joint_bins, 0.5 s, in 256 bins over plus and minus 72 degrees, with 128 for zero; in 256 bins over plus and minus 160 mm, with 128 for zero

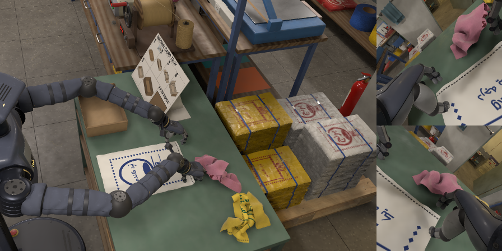R joints 81 20 -90 52 63 -49 37, 760 -138 872, 3 2 -100, 99 10 3, 52, tips 15 13 124, 23 80 125, 6 80 125, -10 41 65, -21 39 58. L joints 89 11 -110 48 78 -42 43, 761 81 873, 3 -2 -100, -99 12 -3, 52, tips 15 -13 124, 23 -80 125, 6 -80 125, -10 -41 65, -21 -39 59. Torso joints 657. Base. Camera 226 -1037 2270, 33 62 -72, 93 -36 11

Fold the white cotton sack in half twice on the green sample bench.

138 144 127 159 130 114 137 140 128 128 128 128 128 128 128 128 128 128 127 128 128 128 128 145 143 125 161 127 118 140 140 128 128 128 128 128 128 128 128 128 128 129 129 128 128 128 129 128 128 128
